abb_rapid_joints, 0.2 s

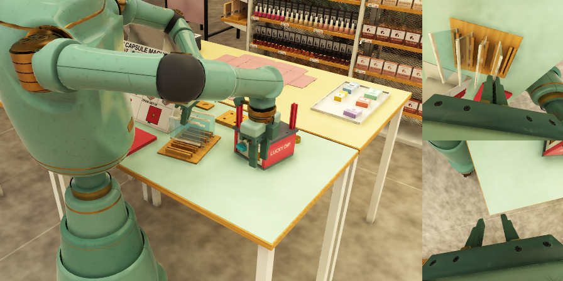R joints 99 24 -114 85 -106 81 -108, 507 -130 223, 0 0 -100, 61 80 0, 37. L joints 59 55 -90 124 102 -107 -98, 271 243 124, -24 10 -97, -39 -92 0, 3. Torso joints 415. Base. Camera 437 -1048 831, -5 85 -52, 100 5 0
T_ROB_R: MoveAbsJ [99.3,24.0,-114.2,84.7,-105.9,81.4,-107.7], vmax, fine, tool0;
T_ROB_R: g_MoveTo 36.6;
T_ROB_L: MoveAbsJ [59.5,54.7,-90.3,123.5,102.4,-106.7,-98.0], vmax, fine, tool0;
T_ROB_L: g_MoveTo 3.3;
Set_torso [415.5];
Set_base [0.0,0.0,0.0];

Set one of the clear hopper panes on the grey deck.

T_ROB_L: MoveAbsJ [60.7,54.8,-90.4,124.4,104.1,-107.8,-97.0], vmax, fine, tool0;
T_ROB_L: g_MoveTo 0.0;
Set_base [-0.1,0.1,0.0];
